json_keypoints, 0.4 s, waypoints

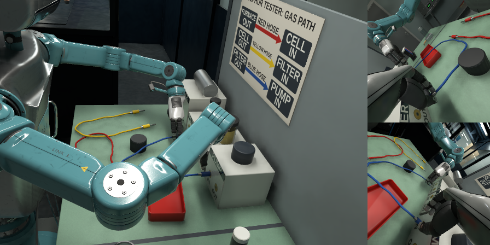R 594 -143 114, 16 -1 -99, 8 100 0, 30, tips 15 24 124, 21 69 125, 4 69 125. L 566 75 58, 12 -6 -99, 7 100 -5, 8, tips 14 -34 125, 21 -56 126, 4 -57 125. Base. Camera 325 -806 656, 25 82 -51, 97 -22 11
{"right": {"points": [574.9, -140.9, 232.7, 591.5, -167.5, 114.2, 595.6, -117.6, 114.1], "thumb": [15.3, 24.2, 124.1], "index": [20.9, 69.4, 125.4], "middle": [3.8, 69.1, 125.2]}, "left": {"points": [551.8, 82.4, 177.0, 566.7, 88.7, 57.3, 564.9, 61.2, 58.8], "thumb": [14.4, -34.0, 124.6], "index": [20.9, -55.7, 126.0], "middle": [3.9, -57.5, 125.0]}, "base": [0.0, 0.0, 0.000]}

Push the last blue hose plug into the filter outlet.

{"right": {"points": [574.9, -140.8, 232.7, 591.5, -167.5, 114.2, 595.6, -117.4, 114.2], "thumb": [15.4, 24.0, 124.1], "index": [20.9, 69.2, 125.4], "middle": [3.7, 69.3, 125.3]}, "left": {"points": [560.9, 83.2, 178.5, 574.1, 86.0, 58.8, 573.0, 66.1, 59.9], "thumb": [16.0, -47.9, 120.5], "index": [20.3, -46.6, 122.7], "middle": [4.2, -53.6, 123.3]}, "base": [0.2, 0.0, 0.000]}
